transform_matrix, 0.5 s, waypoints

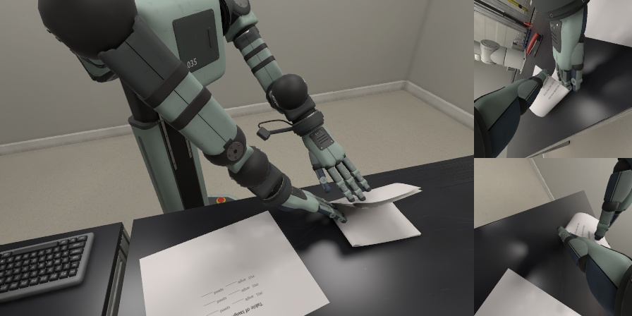R 491 -169 792, 9 -10 -99, 69 73 -1, 24, tips 47 87 62, 23 121 81, 4 128 87, -15 122 82. L 507 -67 855, 15 25 -96, -86 50 0, 25, tips 47 -87 62, 22 -121 81, 4 -128 87, -15 -122 82. Camera 627 -519 1258, -50 62 -60, 82 57 -9
right matrix: -0.720 0.689 0.089 0.491 0.682 0.725 -0.097 -0.169 -0.132 -0.009 -0.991 0.792; gripper: 0.024; thumb: 0.047 0.087 0.062; index: 0.023 0.121 0.081; middle: 0.004 0.128 0.087; ring: -0.015 0.122 0.082
left matrix: -0.480 -0.865 0.147 0.507 -0.828 0.502 0.249 -0.067 -0.289 -0.003 -0.957 0.855; gripper: 0.025; thumb: 0.047 -0.087 0.062; index: 0.022 -0.121 0.081; middle: 0.004 -0.128 0.087; ring: -0.015 -0.122 0.082

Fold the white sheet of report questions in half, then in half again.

right matrix: -0.719 0.691 0.079 0.490 0.681 0.723 -0.116 -0.169 -0.137 -0.030 -0.990 0.789; gripper: 0.022; thumb: 0.047 0.088 0.062; middle: 0.004 0.125 0.090; ring: -0.015 0.121 0.082
left matrix: -0.480 -0.865 0.150 0.508 -0.827 0.503 0.252 -0.069 -0.293 -0.003 -0.956 0.855; gripper: 0.024; thumb: 0.047 -0.088 0.062; index: 0.023 -0.120 0.082; middle: 0.004 -0.129 0.085
